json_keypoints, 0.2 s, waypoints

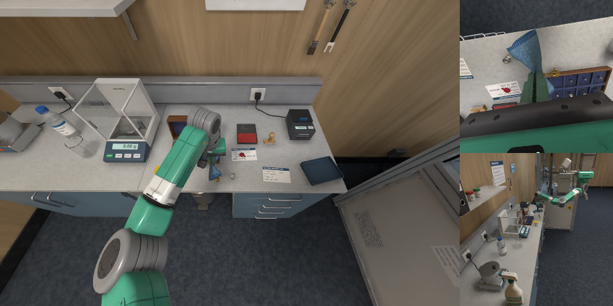R 576 68 135, 0 0 -100, -7 100 0, 3. Base. Camera 270 -1 673, 54 0 -84, -1 -100 0
{"arm": {"points": [576.0, 67.8, 255.4, 577.3, 56.5, 135.4, 575.6, 79.5, 135.4]}, "base": [0.0, 0.0, 0.000]}

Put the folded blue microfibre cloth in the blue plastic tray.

{"arm": {"points": [575.2, 67.5, 255.0, 576.2, 58.1, 135.0, 574.7, 78.0, 135.1]}, "base": [-0.8, -56.9, 0.002]}
